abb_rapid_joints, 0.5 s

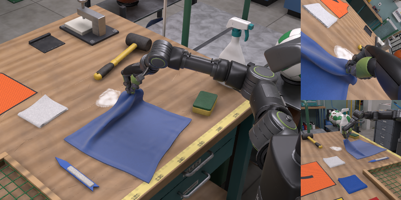R joints 120 105 70 91 -118 -68 35, 412 -569 83, 0 0 -100, 69 -72 0, 0, tips 16 46 112, 25 54 110, 6 61 115, -11 51 111, -28 54 98. Torso joints 760. Camera 427 651 977, -5 -79 -61, -100 5 2
MoveAbsJ [119.9,104.9,70.3,90.7,-118.1,-68.3,35.0], vmax, fine, tool0;
g_MoveTo 0.0;
Set_thumb [16.3,46.1,111.7];
Set_index [25.3,53.8,110.5];
Set_middle [6.0,60.8,114.6];
Set_ring [-11.3,51.4,110.8];
Set_little [-28.0,53.7,98.2];
Set_torso [759.7];

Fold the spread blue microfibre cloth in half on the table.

MoveAbsJ [121.5,119.5,76.6,100.0,-105.9,-69.9,5.2], vmax, fine, tool0;
Set_thumb [18.0,56.5,107.8];
Set_index [23.6,48.2,108.6];
Set_middle [6.1,54.7,112.5];
Set_little [-28.0,53.1,98.3];
